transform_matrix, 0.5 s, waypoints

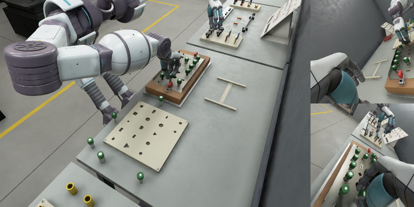R 508 14 947, 4 2 -100, 6 100 2, 13, tips 21 41 153, 34 73 154, 9 77 154. L 523 484 1029, 29 -29 -91, -64 65 -41, 50, tips 21 -23 154, 30 -93 154, 6 -93 154. Base. Camera 925 -699 1567, -41 57 -71, 82 58 0
right matrix: -0.997 0.065 0.041 0.508 0.065 0.998 0.016 0.014 -0.039 0.019 -0.999 0.947; gripper: 0.013; thumb: 0.021 0.041 0.153; index: 0.034 0.073 0.154; middle: 0.009 0.077 0.154
left matrix: -0.711 -0.640 0.291 0.523 -0.703 0.651 -0.288 0.484 -0.005 -0.409 -0.912 1.029; gripper: 0.050; thumb: 0.021 -0.023 0.154; index: 0.030 -0.093 0.154; middle: 0.006 -0.093 0.154
base: 0.000 0.000 0.000

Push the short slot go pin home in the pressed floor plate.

right matrix: -0.997 0.065 0.040 0.508 0.065 0.998 0.017 0.016 -0.039 0.020 -0.999 0.936; gripper: 0.000; thumb: 0.022 0.056 0.149; index: 0.032 0.065 0.151; middle: 0.009 0.069 0.151
left matrix: -0.711 -0.640 0.291 0.523 -0.703 0.650 -0.288 0.484 -0.005 -0.410 -0.912 1.029; gripper: 0.049
